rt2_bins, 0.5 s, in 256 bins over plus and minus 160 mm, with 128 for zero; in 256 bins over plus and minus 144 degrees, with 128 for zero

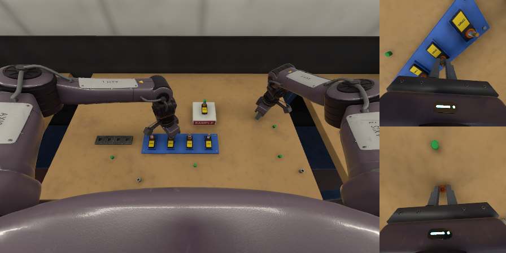R 590 -374 14, 0 0 -100, -71 70 0, 17. L 451 90 64, 0 0 -100, 78 62 0, 13. Base. Head 0 60. Camera 125 -1 702, 50 0 -86, 0 -100 0

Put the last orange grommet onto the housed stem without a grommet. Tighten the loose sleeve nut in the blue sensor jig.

0 127 129 132 128 128 128 254 127 128 128 128 128 113 254 128 128 128 128 128
